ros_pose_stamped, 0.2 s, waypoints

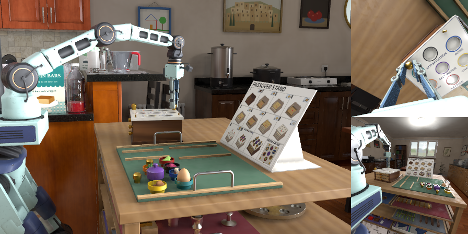R 653 252 148, -1 1 -100, -55 -83 0, 23. Base. Camera 283 -1374 376, 22 96 -17, 97 -23 1
pose: {position: {x: 0.6526, y: 0.2518, z: 0.1485}, orientation: {x: -0.958, y: 0.288, z: 0.007, w: 0.001}}
gripper: {position: 0.0229}
base: {forward: 0.0000, left: 0.0000, turn_left: 0.000}

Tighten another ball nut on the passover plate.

pose: {position: {x: 0.6573, y: 0.2497, z: 0.1495}, orientation: {x: -0.864, y: 0.504, z: 0.002, w: -0.001}}
gripper: {position: 0.0000}
base: {forward: 0.0000, left: -0.0001, turn_left: 0.000}
